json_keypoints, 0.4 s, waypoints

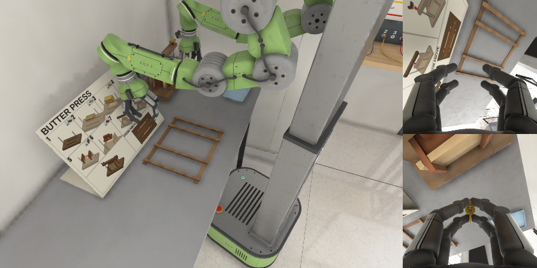R 462 -48 140, 0 0 -100, -18 -98 0, 0, tips 18 -6 145, 18 7 146, -18 7 146, -18 -6 146. L 375 308 160, -27 -7 -96, -78 -57 26, 46, tips 18 30 146, 18 -31 147, -18 -31 146, -18 31 146. Base. Camera -200 742 819, 41 -54 -74, -79 -61 0
{"right": {"points": [462.3, -47.9, 260.3, 464.2, -38.4, 140.2, 460.5, -58.1, 140.3], "thumb": [18.3, -5.9, 145.3], "index": [18.4, 7.1, 145.6], "middle": [-18.4, 7.1, 145.9], "ring": [-18.4, -5.8, 145.8]}, "left": {"points": [407.2, 316.7, 275.7, 349.7, 289.4, 168.8, 400.8, 326.8, 151.9], "thumb": [18.5, 30.5, 146.2], "index": [18.4, -31.2, 146.8], "middle": [-18.4, -30.7, 146.3], "ring": [-18.4, 30.5, 146.1]}, "base": [0.0, 0.0, 0.000]}

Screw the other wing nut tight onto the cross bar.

{"right": {"points": [500.8, -7.0, 313.1, 497.7, 1.8, 193.0, 503.8, -17.2, 193.2], "thumb": [18.3, 22.0, 126.5], "index": [18.4, -33.5, 113.2], "middle": [-18.4, -33.8, 113.9], "ring": [-18.4, 35.1, 113.8]}, "left": {"points": [407.5, 317.0, 275.4, 350.0, 289.6, 168.6, 401.2, 327.1, 151.6], "thumb": [18.5, 30.6, 146.2], "index": [18.4, -31.8, 146.1], "middle": [-18.4, -30.8, 146.3], "ring": [-18.4, 30.7, 146.1]}}
